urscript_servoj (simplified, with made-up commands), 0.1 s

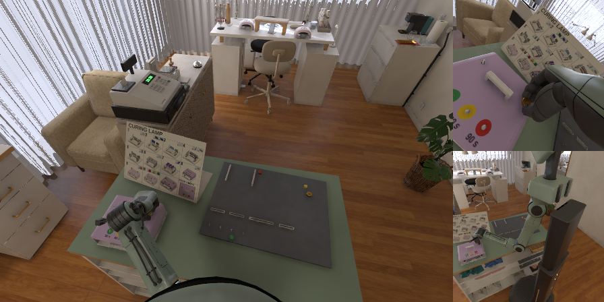R joints -31 10 99 -24 -78 38, 591 228 109, 3 0 -100, 99 -15 4, 15, tips 16 40 148, 31 74 150, 8 74 149, -13 51 68. Torso joints 769. Base. Camera 110 -14 921, 69 -11 -72, -16 -99 0
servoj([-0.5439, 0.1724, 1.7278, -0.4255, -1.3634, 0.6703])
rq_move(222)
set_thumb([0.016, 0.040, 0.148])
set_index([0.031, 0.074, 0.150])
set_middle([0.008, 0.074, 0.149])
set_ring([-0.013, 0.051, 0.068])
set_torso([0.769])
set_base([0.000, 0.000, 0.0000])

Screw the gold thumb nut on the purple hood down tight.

servoj([-0.5465, 0.1748, 1.7269, -0.4320, -1.3699, 0.6808])
rq_move(254)
set_thumb([0.026, 0.058, 0.142])
set_index([0.028, 0.064, 0.146])
set_middle([0.007, 0.064, 0.145])
set_base([0.000, 0.000, 0.0001])
